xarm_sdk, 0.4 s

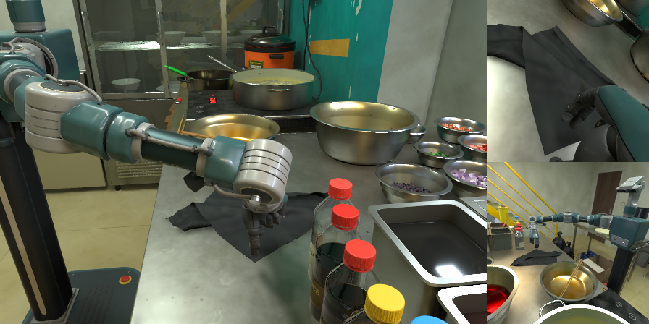R 557 -464 844, 1 0 -100, 20 98 0, 45, tips 15 17 124, 23 77 125, 6 77 125, -10 40 66, -22 39 59. Camera 474 -988 1253, 10 90 -43, 99 -12 0
arm.set_servo_cartesian([556.9, -464.3, 843.9, 179.8, 0.5, 168.5])
arm.set_gripper_position(397)
arm.move_thumb(14.8, 16.8, 124.0)
arm.move_index(23.4, 76.7, 124.8)
arm.move_middle(6.0, 76.6, 125.0)
arm.move_ring(-9.8, 40.3, 65.9)
arm.move_little(-21.6, 39.2, 59.5)

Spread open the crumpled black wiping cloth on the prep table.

arm.set_servo_cartesian([556.5, -460.7, 813.6, 179.7, 0.6, 168.2])
arm.set_gripper_position(400)
arm.move_thumb(14.8, 16.7, 124.0)
arm.move_middle(6.2, 77.0, 124.8)
arm.move_ring(-9.9, 40.2, 65.7)
arm.move_little(-21.4, 39.3, 59.6)
